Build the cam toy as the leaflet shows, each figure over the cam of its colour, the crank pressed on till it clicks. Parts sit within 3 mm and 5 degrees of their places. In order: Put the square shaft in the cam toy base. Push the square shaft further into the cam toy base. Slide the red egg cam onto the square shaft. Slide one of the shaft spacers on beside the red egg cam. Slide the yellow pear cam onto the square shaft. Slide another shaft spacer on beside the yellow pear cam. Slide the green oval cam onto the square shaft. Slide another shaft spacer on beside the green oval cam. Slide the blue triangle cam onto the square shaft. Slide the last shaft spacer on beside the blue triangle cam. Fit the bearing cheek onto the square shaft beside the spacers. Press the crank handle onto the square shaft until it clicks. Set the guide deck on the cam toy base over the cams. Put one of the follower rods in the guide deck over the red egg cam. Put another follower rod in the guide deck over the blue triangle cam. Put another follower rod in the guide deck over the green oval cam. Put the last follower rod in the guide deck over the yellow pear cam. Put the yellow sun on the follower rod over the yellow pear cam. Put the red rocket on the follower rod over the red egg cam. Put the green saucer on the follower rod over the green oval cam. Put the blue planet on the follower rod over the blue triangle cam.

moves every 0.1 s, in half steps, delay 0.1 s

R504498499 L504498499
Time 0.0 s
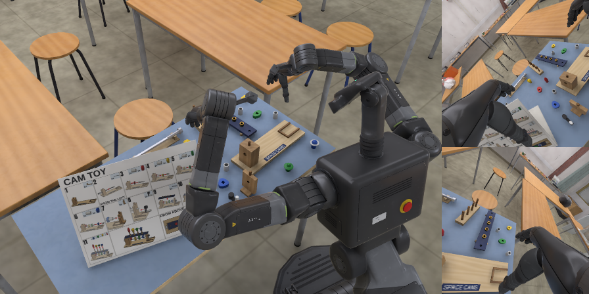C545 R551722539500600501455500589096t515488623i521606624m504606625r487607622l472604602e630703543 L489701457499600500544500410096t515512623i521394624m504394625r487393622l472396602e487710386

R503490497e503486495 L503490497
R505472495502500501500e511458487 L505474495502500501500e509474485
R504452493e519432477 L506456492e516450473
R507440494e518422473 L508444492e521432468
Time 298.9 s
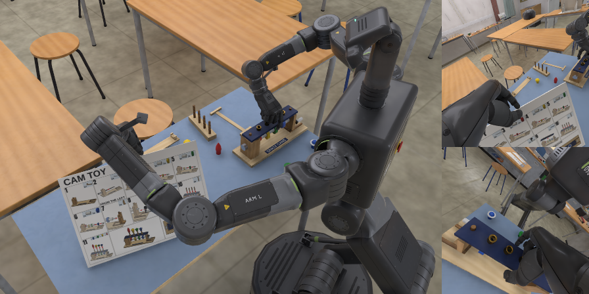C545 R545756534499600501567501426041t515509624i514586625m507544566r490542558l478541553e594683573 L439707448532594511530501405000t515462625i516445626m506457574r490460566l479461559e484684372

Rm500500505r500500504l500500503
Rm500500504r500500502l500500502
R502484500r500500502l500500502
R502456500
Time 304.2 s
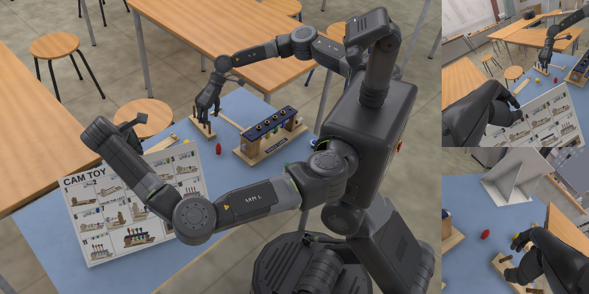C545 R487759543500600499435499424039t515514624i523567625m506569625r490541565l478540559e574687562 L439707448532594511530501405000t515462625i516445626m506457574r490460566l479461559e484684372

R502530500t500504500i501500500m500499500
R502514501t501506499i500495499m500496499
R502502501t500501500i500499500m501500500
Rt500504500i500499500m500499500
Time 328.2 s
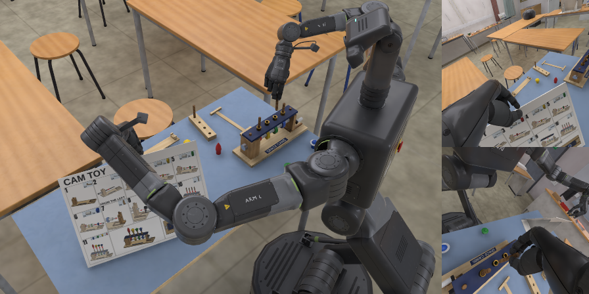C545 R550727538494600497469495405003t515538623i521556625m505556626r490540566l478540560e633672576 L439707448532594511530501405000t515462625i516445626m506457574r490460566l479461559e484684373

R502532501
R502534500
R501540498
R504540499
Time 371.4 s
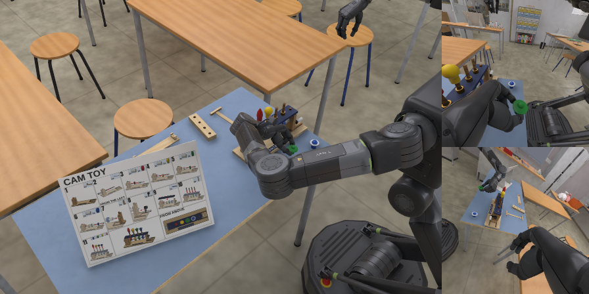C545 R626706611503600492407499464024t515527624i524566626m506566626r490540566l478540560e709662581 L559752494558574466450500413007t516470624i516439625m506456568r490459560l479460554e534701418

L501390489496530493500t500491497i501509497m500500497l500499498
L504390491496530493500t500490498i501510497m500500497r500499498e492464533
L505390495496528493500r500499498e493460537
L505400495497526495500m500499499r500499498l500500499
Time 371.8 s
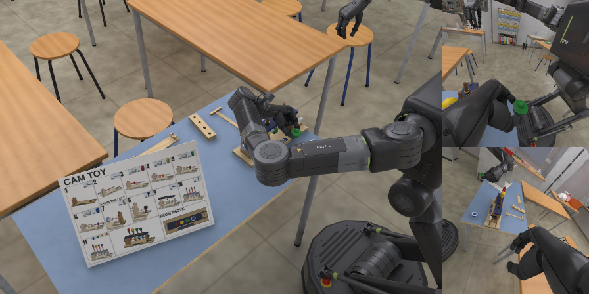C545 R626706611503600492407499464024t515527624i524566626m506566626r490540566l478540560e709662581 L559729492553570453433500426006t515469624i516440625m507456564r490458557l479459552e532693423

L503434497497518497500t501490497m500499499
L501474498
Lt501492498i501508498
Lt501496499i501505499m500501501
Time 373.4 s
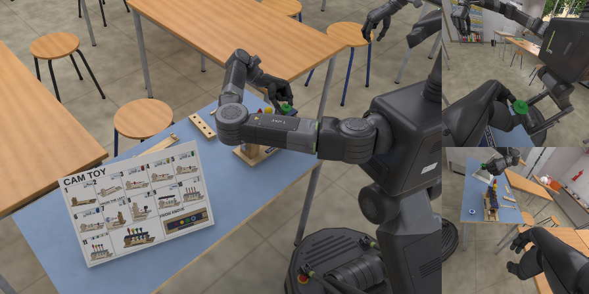C545 R653706602500600492400499496024t515527624i524566626m506566626r490540566l478540560e720662550 L551718510530568433408500460007t516470624i516439626m507456567r490458559l479460554e506689456

B509543423
B509542424
B508539429
B508537434
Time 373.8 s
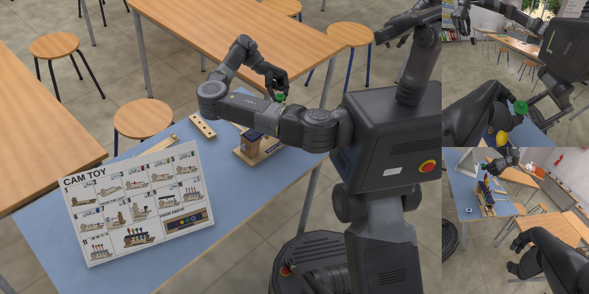C545 R668706590498600492402499519024t515527624i524566626m506566626r490540566l478540560e723662524 L548719524513568428402501482007t516470624i516439626m507456567r490458559l479460554e493689483

B507534439
B505529447
B504524457
B503519467
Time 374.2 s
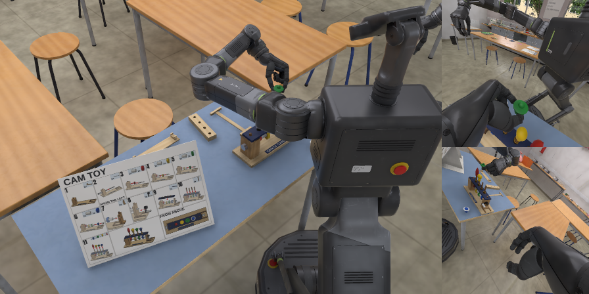C545 R678706579497600492407500536024t515527624i524566626m506566626r490540566l478540560e720662504 L549719536500568427400501500007t516470624i516439626m507456567r490458559l479460554e487689507

B502513478
B501506489
hold
hold
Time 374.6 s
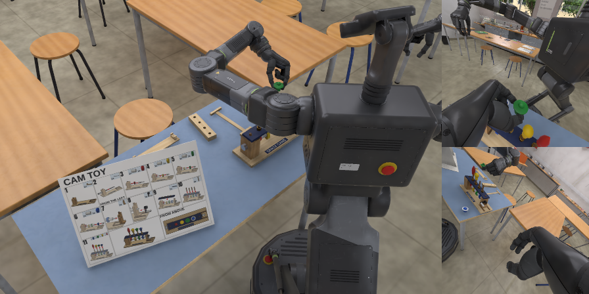C545 R681706575496600493409500542024t515527624i524566626m506566626r490540566l478540560e718662496 L549719540496568427400501506007t516470624i516439626m507456567r490458559l479460554e485689516

hold
hold
hold
L496540499
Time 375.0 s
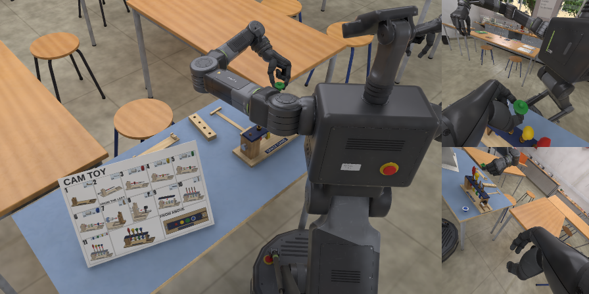C545 R682706575496600493409499542024t515527624i524566626m506566626r490540566l478540560e718662496 L550718539496568427400500506007t516470624i516439626m507456567r490458559l479460554e485689516

L496578499
L497586497
L499568496t501495499m500501501r500501501
L500538498
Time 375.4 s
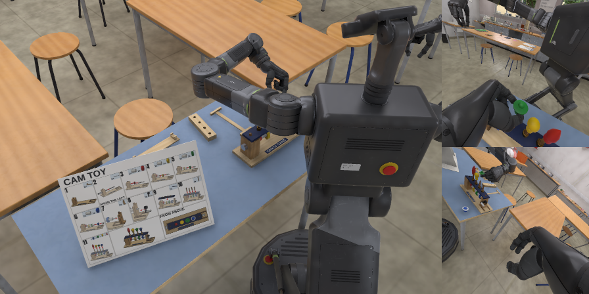C545 R682706576496600493409499542024t515527624i524566626m506566626r490540566l478540560e718662496 L549733539496568427400500506007t516470624i516439626m507456567r490458559l479460554e486694515

L500512498
hold
hold
hold
L503508497494498501500
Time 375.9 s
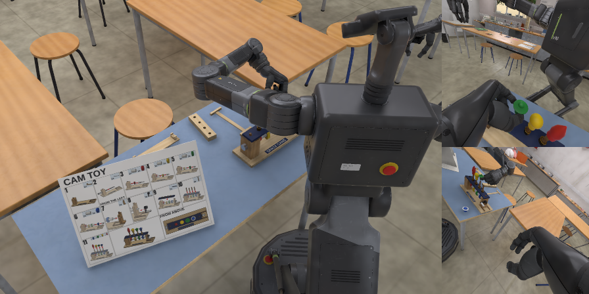C545 R682706575496600493409499542024t515527624i524566626m506566626r490540566l478540560e718662496 L549736539496568427400500506007t516470624i516439626m507457567r490459560l479460554e486696515

L505518497490498500500e510506508
L503520495492500500500
L500516498
L499518496
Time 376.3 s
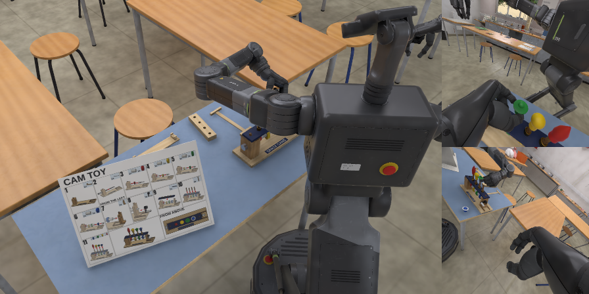C545 R682706575496600493409499542024t515527624i524566626m506566626r490540566l478540560e718662496 L550739539496564424400500505007t516470624i516439626m507457567r490459560l479460554e488697516

L501518496
L500510498
hold
hold
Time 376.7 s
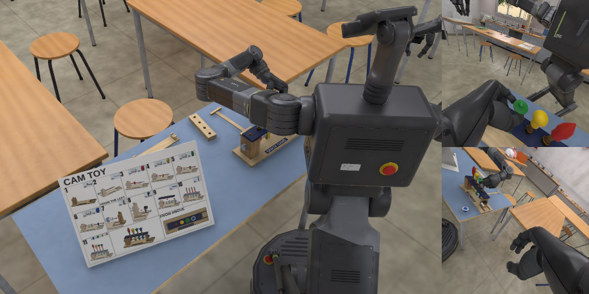C545 R682706575496600493409499542024t515527624i524566626m506566626r490540566l478540560e718662496 L550742539496564424400500505007t516470624i516439626m507457567r490459560l479460554e488699516

Lt501495499i500505498
Lt501494498i500506498m500499499r500499499
R483510490498500500500t500495500i500505500m500505500 Lt500497499i500503499r500500499
R450532475493498504500t500490500i500510500m500510500 Lt499500500i501500500m500501500r500501500
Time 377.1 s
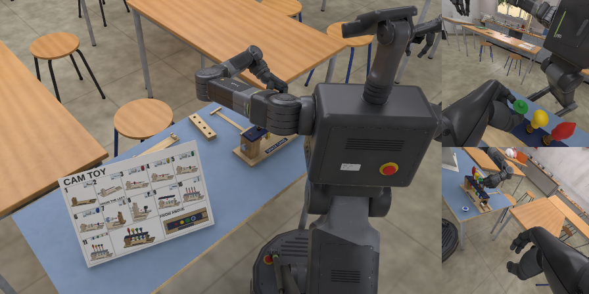C545 R682706575496600493409499542024t515527624i524567626m506567626r490540566l478540560e718662496 L550742539496564424400500505007t517470624i515439625m507456567r490458560l479460554e488699516

R427550463487498505500 Lt499501500i500499500m500501501r500501501
R417556459487498505500t500494500 Lt500502500i500498500
R419556458487498505500i500502500 Lt500502500i499497500
R419554458487498505500 Lt501503500i500497500
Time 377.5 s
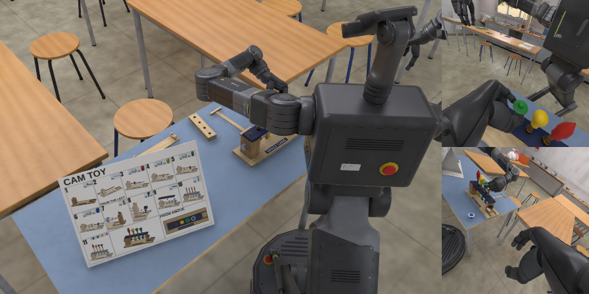C545 R667717568493598484408500540044t515517624i524576626m506576626r490540566l478540560e719665496 L550742539496564424400500505009t516472624i516438625m507457568r490459560l479460554e488699516

R421554458487498507500 Lt500508500i500491500m500500502r500500502l500500502
R421552456487496507500 Lt500513500i500486500m500500504
R423552457487498505500 L501486506t499516500i499483500m500500505r500500502l500500503
R424552461487498505500 L503466522t499512500i499487500r500500502
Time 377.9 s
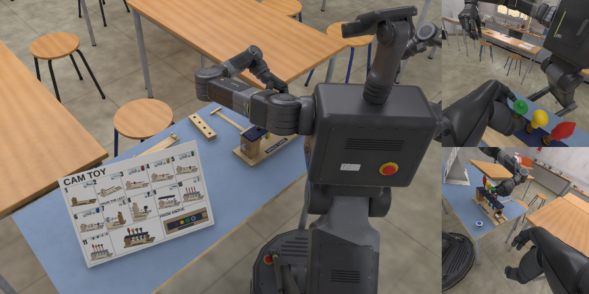C545 R650728559489596475408500538044t515517624i524577626m506576626r490540566l478540560e717668499 L550742539496564424400500505025t516482624i515426626m507457571r490459562l479460556e488699516

R427554463487498507500e475516533 L503450538i500493500m499500503r500500502l500500502
R426556461487498507500e473518533 L503442545t500502500r500500502
R426554461487498505500 L495448545502494501500r500500502l500501501
R421552458487498505500 L480456542510482506500
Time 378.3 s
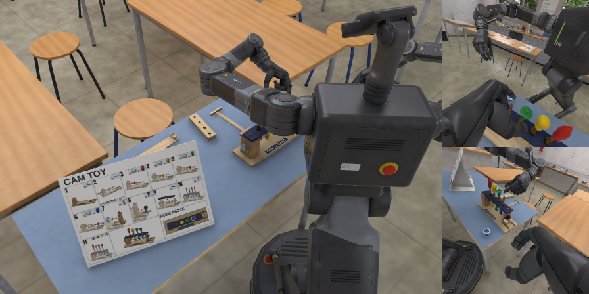C545 R635740551486593465407500537044t515517625i524577626m506576626r490540566l478540560e713671505 L550732547497565424400500505039t515491624i515416626m506457574r490460565l478460558e492696520

R421552458487498505500 L467466539516474506500
R419554456487498507500 L460468539518470508500l501500501
R421554456487498507500 L461468541518470508500
R423554457487498507500 L463468542518470508500
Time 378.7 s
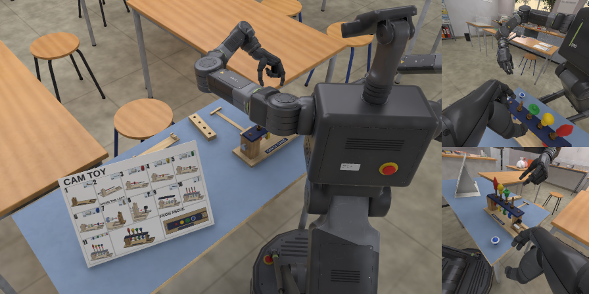C545 R618752542483588456406500535044t515517625i524577626m506576626r490540566l478540560e705678513 L544726556507572431401496486039t515491624i515416626m506457574r490460566l479461559e489691519

R424554459489498505500 L465468542518472506500e477470481
R422554460489498505500 L465470540518470508500
R424554459487498505500 L462468538518470508500
R426556459487498507500 L462468538518470508500
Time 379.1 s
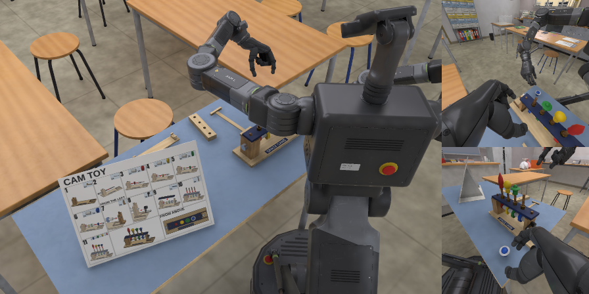C545 R601763534481583447406500533044t515517625i524577626m506576626r490540566l478540560e695687520 L536720566516581444407494464039t515491624i515416626m506457574r490460566l479461560e484685515

R442544465491498506500 L462468538518472508500
R470520481 L463468540518472508500
L465464542518470506500
R504498499500500500500 L465466542518470506500
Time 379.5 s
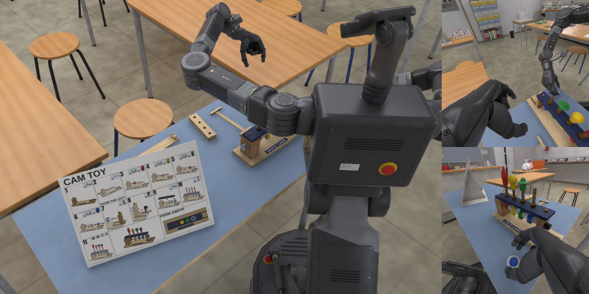C545 R591771528479579442405499532044t515517625i524577626m506576626r490540566l478540560e686696523 L528714575522588459416496445039t515491624i515416626m506457574r490460566l479461560e480681511

L465468542518470508500
L463468542518470508500
L473474532514476507500
R501498498 L487484514
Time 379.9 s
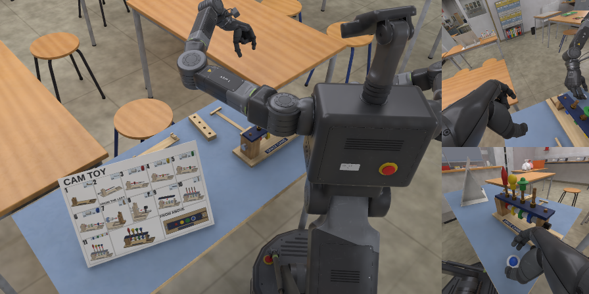C545 R591771528479579442405499532044t515517625i524577626m506576626r490540566l478540560e686696523 L521708584525594475430500428039t515491624i515416626m506457574r490460566l479461560e477678508

hold
hold
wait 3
L505498497
hold
